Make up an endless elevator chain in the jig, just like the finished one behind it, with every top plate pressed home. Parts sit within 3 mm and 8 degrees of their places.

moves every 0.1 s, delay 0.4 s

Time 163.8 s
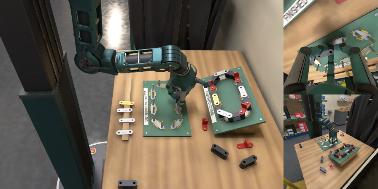C544 R538671426499600506414503449025t500480652i518510652m482510652e458621424

Rt500501500
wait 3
R500497500
R501493499
R504491493
R507490486
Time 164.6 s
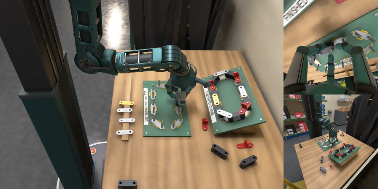C544 R538671426499600506414503449034t500475652i521512652m478513653e458621424

R512492479499498499500
R516496473499496500500
R520498467500494500500
R522499464499491500500
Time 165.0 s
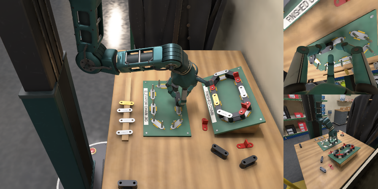C544 R539668424500600506414503449034t500475652i521512652m478513653e459622424

R521500465499488500500
R520500467499486500500
R519500468499484499500
R519500469498483499500
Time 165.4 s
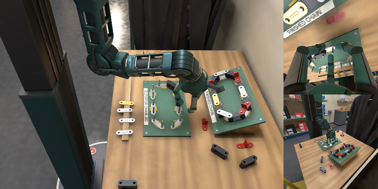C544 R544666413500600506417503445034t500475652i521512652m478513653e469622422

R519500469498482500500
R520500469499482500500
R521500467499483499500
R521501466498483499500
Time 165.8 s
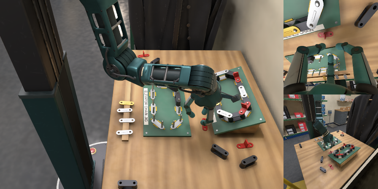C544 R554666397500600504432503426034t500475652i521512652m478513653e483620414

R521501466498484500500
R520501468499485500500
R516502473499487499500
R511504479499490499500
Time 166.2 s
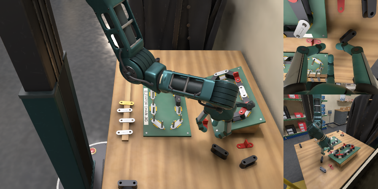C544 R562667383499600502454502411034t500475652i521512652m478513653e497614403

R505509488499493500500
R501512495499495500500
R500512500
R500510501
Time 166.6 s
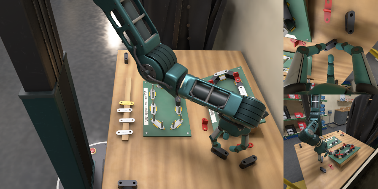C544 R570668370500600501474501404034t500475652i521512652m478513653e511603392

R500507501
R500505500
hold
hold
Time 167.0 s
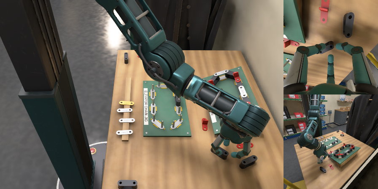C544 R570672368500600500479500402034t500475652i521512652m478513653e515598388

hold
hold
hold
hold
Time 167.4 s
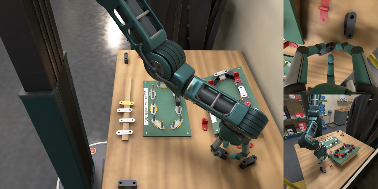C544 R570674368500600500479500402034t500475652i521512652m478513653e516598388

hold
R500502500
R501504500
R501506500
R501507500
R501508500501500500500
R501507500
R501505499
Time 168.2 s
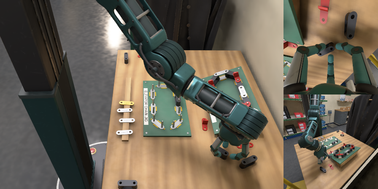C544 R570675368500600500479500402034t500475652i521512652m478513653e516597387

R500504500
hold
hold
hold
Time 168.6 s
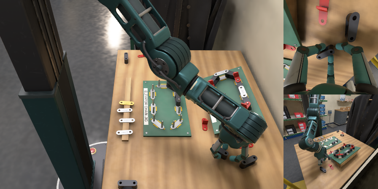C544 R571678368500600500479500402034t500475652i521512652m478513653e518594386

R500500500t500502500i498499500m503498500
Rt500507500i493496500m508496500
Rt500511500i490494500m511494500
Rt500501500i498499499m503498499
Rt500505498i493496496m508495496
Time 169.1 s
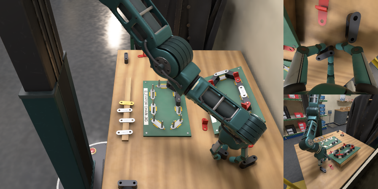C544 R571679368500600500479500402034t500475652i521512652m478513653e519593385

Rt500509496i488493493m512493493
Rt500512495i485491493m515491492
hold
hold
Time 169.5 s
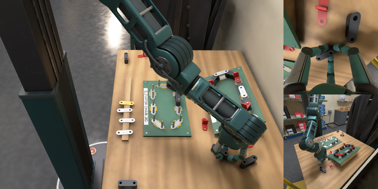C544 R571679367500600501479500402017t500483652i515509653m485508653e519593385

hold
hold
hold
hold
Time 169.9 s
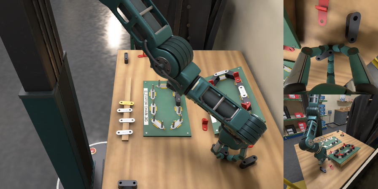C544 R571679368500600501479500402013t500484651i513507651m488507651e519593385

hold
R500496500
R500492500
R500486500500502500500
R499481501500504500500
R495475504500507500500
R491472509500510501500
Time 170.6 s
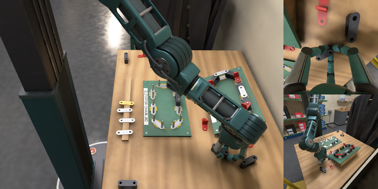C544 R571678367500600501479500402013t500484651i513507651m488507651e519593385

R484479517500512501500
R478489523501514500500
R475496525501517500500
R477498523501519501500
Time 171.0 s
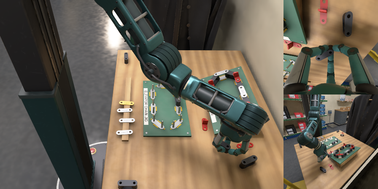C544 R570669369500600500472500404013t500484651i513507651m488507651e513600389

R480499520501519501500
R482500519501519500500
R483501519501519500500
R483500519501518501500i487492492m512493493
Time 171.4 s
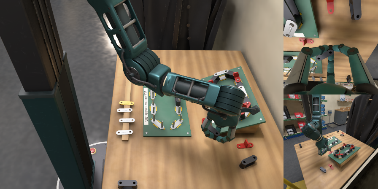C544 R561665378500600501451501413013t500484651i513507651m488507651e500612399

R482500519501517501500
R481500520501516500500
R481500521500513500500
R481501521500511500500
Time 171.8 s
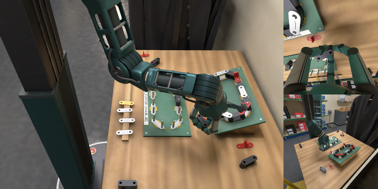C544 R553665387500600503428502431013t500484651i513507651m488507651e488618408

R481501520500508500500
R482501518500505500500
R485502515
R489502512
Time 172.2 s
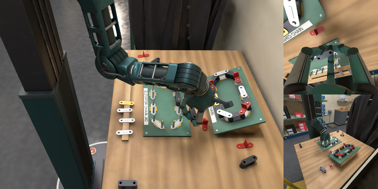C544 R545665396500600503415502448013t500484651i513507651m488507651e477621417

R492502508501500501500
R495502504
R498502502
R500502501
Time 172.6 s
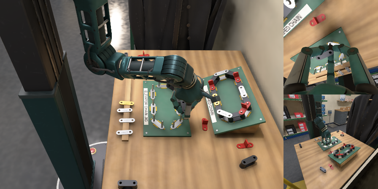C544 R538665403500600503411502454013t500484651i512507651m488507651e466622423

R500502500
hold
hold
hold
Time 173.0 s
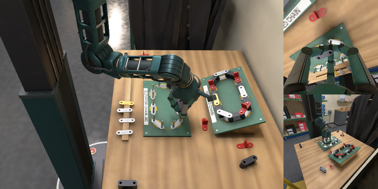C544 R537666405500600504411501454013t500484651i512507651m488507651e464622424

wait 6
R501499500501501500500i487492492m511493494
R502499499502501500500
R501500499
R501501500501500500500
R500502501
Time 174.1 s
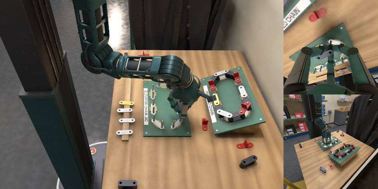C544 R537667405500600504411501454013t500484651i512507651m488507651e464622424

R500502500
R500502500
R500502500
R500503500
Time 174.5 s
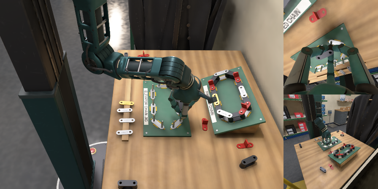C544 R537667405500600506411502454013t500484651i512507651m488507651e465622424

R500504501
R500504501i487491492m511492493
R500503501i487491492m511492493
Ri487491492m511492494
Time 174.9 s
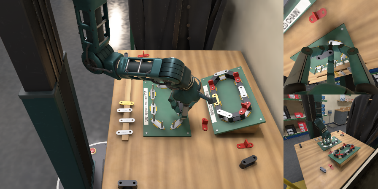C544 R537668405500600506411502454013t500484651i512507651m488507651e464622424

Ri487491492m511492494
Ri487491492m511492494
Ri487491492m511492493
Ri487491492m511492493
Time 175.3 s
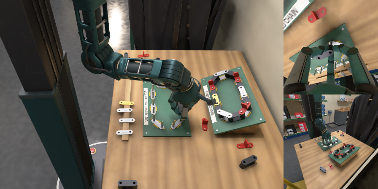C544 R537670405499600506411502454013t500484651i512507651m488507651e464622424

Ri487491492m511492493
R500500499i487491492m511492493
R500502499501501500500i487491492m510492494
R500503499502501500500i487491492m510492494
R500503499i487491492m510492493
R500504499i487491492m510492493
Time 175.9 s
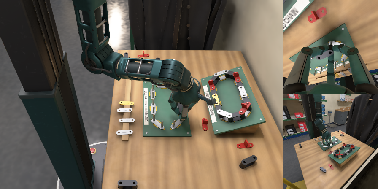C544 R537670405500600506411502454013t500484652i512507651m488507651e464622424

R500505499i487491492m510492494
R499506499i487491492m510492494
R500506499i487491492m510492494
R500505500i487491492m510492494
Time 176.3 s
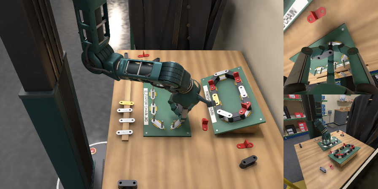C544 R537671405500600508411503455013t500484652i512507651m488507651e464622424

R501504500i488491492m510492494
R500504500i487491492m510492494
R500504500i487491492m510492494
R500504500i488491492m510492494
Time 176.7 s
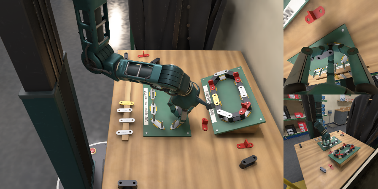C544 R537673404500600508411503455013t500484652i512507651m488507651e464622424

R500503500i488491492m510492494
Ri488491492m510491494
Ri488491492m510491494
Ri488491492m510491494
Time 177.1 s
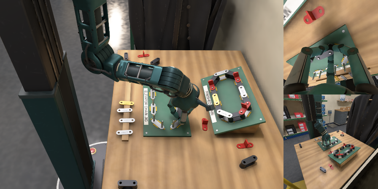C544 R537675405500600508411503455013t500484652i512507651m488507651e464622424

Ri488491493m510491494
Ri488491493m510491494
Ri488491493m510491494
Ri488491492m510491494
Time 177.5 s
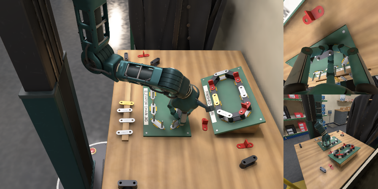C544 R537676405500600508411503455013t500484652i512507651m488507651e464622424

R500500500t500505498i494495497m505495497
Rt500501500i499500500m501500500
Rt500499500i501500500m499500500
Rt500499500i501501500m499501500
Rt500498499i502501499m498501499
Rt500498499m498501499
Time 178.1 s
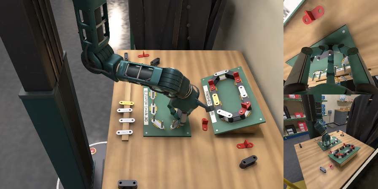C544 R537676405500600508411503455014t500483652i513507651m488507652e464622425

Rt500493500i506504500m493504500
Rt500494501i506504501m493504501
hold
hold
hold
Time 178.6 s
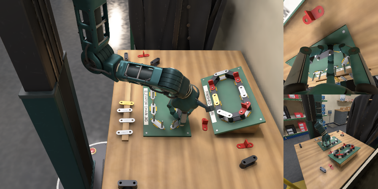C544 R537676405500600508411503455018t500481652i515509651m486508651e464622425

Rm499501500
hold
Ri501501501
hold
R500498500
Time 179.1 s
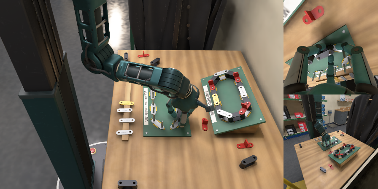C544 R537676405500600508411503455033t500475652i521512652m478512652e464622425

R500495500
R500490500
R500485500
R507482496
R519482488500501500500
R529486480
